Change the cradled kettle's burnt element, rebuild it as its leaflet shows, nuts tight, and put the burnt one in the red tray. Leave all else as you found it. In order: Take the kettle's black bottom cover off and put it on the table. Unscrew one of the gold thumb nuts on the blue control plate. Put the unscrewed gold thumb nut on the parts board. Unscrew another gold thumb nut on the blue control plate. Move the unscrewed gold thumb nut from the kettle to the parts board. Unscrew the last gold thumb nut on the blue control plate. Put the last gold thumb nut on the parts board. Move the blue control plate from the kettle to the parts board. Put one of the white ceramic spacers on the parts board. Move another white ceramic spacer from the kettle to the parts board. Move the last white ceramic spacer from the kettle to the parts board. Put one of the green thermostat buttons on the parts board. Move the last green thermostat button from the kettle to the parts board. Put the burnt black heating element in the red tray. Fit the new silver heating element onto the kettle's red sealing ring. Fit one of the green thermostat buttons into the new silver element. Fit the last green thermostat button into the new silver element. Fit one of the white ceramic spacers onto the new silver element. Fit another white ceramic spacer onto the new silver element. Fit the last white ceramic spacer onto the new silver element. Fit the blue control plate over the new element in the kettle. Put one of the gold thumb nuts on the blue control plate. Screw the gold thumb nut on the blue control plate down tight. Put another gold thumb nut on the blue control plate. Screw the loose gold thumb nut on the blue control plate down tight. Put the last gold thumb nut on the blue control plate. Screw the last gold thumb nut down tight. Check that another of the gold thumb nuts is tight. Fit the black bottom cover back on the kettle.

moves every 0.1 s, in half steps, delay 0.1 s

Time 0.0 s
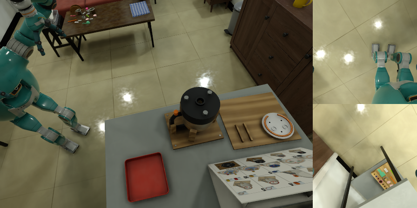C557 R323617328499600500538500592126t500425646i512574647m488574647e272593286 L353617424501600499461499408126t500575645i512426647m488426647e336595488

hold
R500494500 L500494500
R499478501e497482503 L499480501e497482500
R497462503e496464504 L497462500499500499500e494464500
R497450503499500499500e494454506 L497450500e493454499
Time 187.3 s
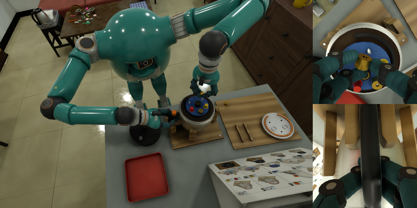C557 R501665331582554516481500598000t500513638i512500642m488497642e380630333 L531633344500600501583500444006t500513645i512484646m488496646e579582403

L585498532500514500500e539522563
L585498532500516500500e536526563
L585500532500516500500
L586500531500514500500
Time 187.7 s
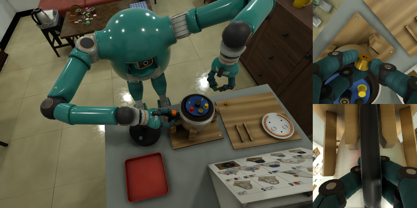C557 R501665331582554516481500598000t500513638i512500642m488497642e380630333 L550633351500600500576500435006t500513645i512484646m488496646e587587417

Rt500518484 L586500531501514499500
L586500531500514497500
L583504531499514499500
L583512531500514500500
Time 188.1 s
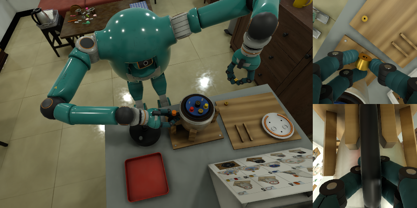C557 R501665331582554516481500598000t500513638i512500642m488497642e380630333 L569633358500600500568500427006t500513645i512484646m488496646e591594429

L576532529500516500500
L565552523500516500500
L548568517501514499500i500507498m500501499
Rt500519483 L534580512501514499500
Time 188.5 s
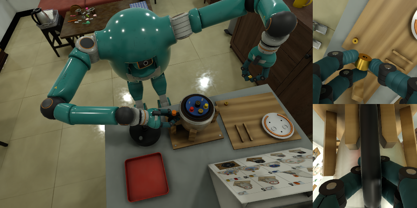C557 R501665331582554516481500598000t500513638i512500642m488497642e380630333 L583640364499600500560500420006t500513645i512484646m488496646e593599436

L520588509499514499500
L508590506499514499500t500494498m500502499
L501590501500510500500i500508497
L499590499t500493497i500509497m500503499
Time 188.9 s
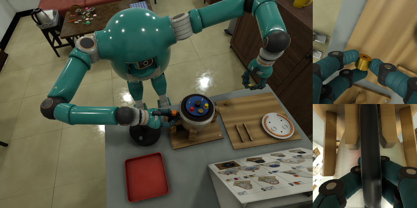C557 R501665331582554516481500598000t500513638i512500642m488497642e380630333 L589659366500600500552500414005t500513645i512485647m488497645e594602441

Rt500518484 L499592499
L499592501
L499580501
L500564500m500501500
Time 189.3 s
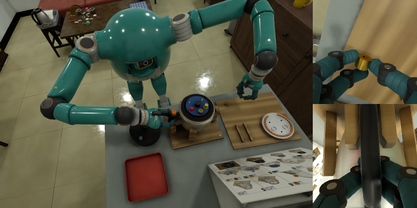C557 R501665331582554516481500598000t500513638i512500642m488497642e380630333 L589679366500600501550501413004t500513645i512485647m488498645e594603438

L500542500
L499520499t500494498
L499508499t500496499i500508498m500499500
Rt500519483 L500504500
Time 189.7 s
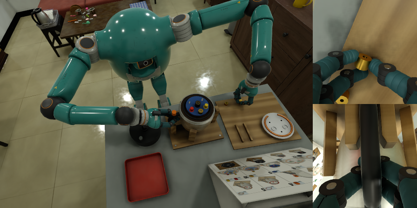C557 R501665331582554516481500598000t500513639i512500642m488497642e380630333 L589689366500600500550500413005t500513645i512485647m488497645e594603435

L500502500i500507497
hold
hold
Rt500518484
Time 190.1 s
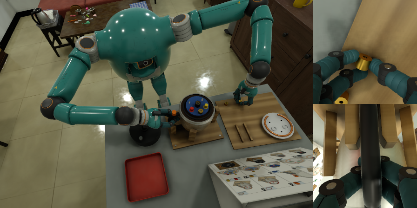C557 R501665331582554516481500598000t500513638i512500642m488497642e380630333 L589690366500600500550500413005t500513645i512485646m488497645e594603435

L499502499
hold
L500502500t500496499i500505499
Lt500499500i500502500
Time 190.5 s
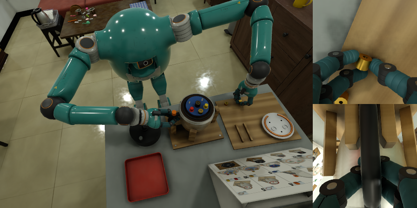C557 R501665331582554516481500598000t500513638i512500642m488497642e380630333 L589690366500600500550500413005t500513645i512485646m488497645e594603435

Lt500501500i500499500m500499500
Rt500518483m500481487 Lt500502500i500498500m500498500
Lt500504500i500497500m500496500
Lt500505500i500496500m500495500
Rm500482488 Lt500512500i500491500m500484501
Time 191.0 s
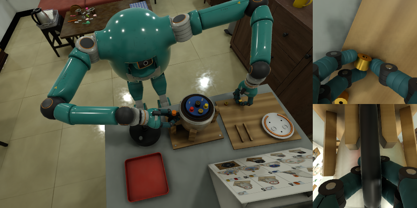C557 R501665331582554516481500598000t500512638i512500642m488497641e380630333 L589690366500600500550500413011t500516645i512482647m488494645e594603435

Rt500519483m500482489 Lt500513500i500493500m500484501
Lt500512500i500496500m500487501
Lt500508500
Rt500518484 Lt500501501i500501500m500497501
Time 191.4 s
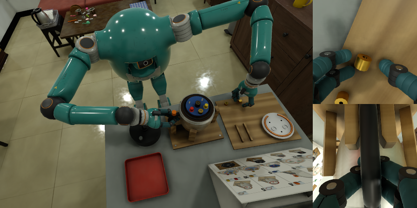C557 R501665331582554516481500598000t500513638i512500642m488497642e380630333 L589690366500600500550500413034t500529645i512476646m488478646e594603435

Lt500497500i500502500m500501500
Lt500493499i500504499m500504499
Lt500490497i500506498m500507498
Lt500492498
Lt500493498i500506499m500504499
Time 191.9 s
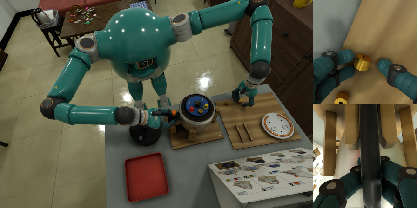C557 R501665331582554516481500598000t500513638i512500642m488497642e380630333 L589690366500600500550500413026t500523644i512479646m488481645e594603435

L499496499t500504503i500496502m500494502
L499492499t500505503
Rt500519483 L499486499
L499480501t500505500i500495500m500495500
